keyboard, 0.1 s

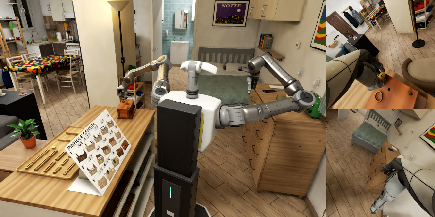R 609 481 1351, 0 100 0, 49 0 87, 104, tips 9 -10 133, 25 112 135, 7 113 135, -11 113 131. L -358 690 1699, 0 100 0, 80 0 -60, 20, tips 16 -32 134, 26 -69 136, 7 -68 136, -11 -43 71. Base. Camera 808, 0 42 91, 100 0 0

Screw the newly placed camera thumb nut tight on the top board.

L> x3 thumb 1 -2 -1
